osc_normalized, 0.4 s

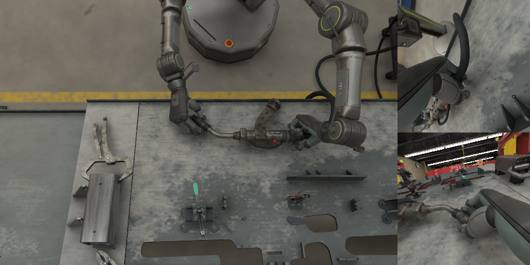R 722 470 920, -9 82 -56, 86 35 38, 10, tips 19 41 147, 28 71 150, 7 64 147, -12 51 66, -26 49 61. L 544 738 950, 63 1 -78, 67 52 54, 10, tips 18 -42 148, 29 -72 149, 6 -68 148, -12 -47 78, -25 -47 71. Camera 853 578 2027, -10 -9 -99, -71 71 0

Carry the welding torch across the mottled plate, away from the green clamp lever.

[-0.001, 0.000, -0.004, 0.000, 0.000, 0.000, 1.00, 0.002, -0.006, 0.005, 0.000, 0.000, 0.000, 0.000, -0.007, 0.000, 0.000, 0.000, 0.000, 0.000, 0.000, 0.000, 0.000, 0.000, 0.000, 0.000, 0.000, 0.000, 1.00, 0.000, 0.000, 0.000, -0.007, 0.016, 0.000, 0.002, -0.006, 0.002, -0.006, -0.006, -0.001, 0.000, 0.000, 0.000]
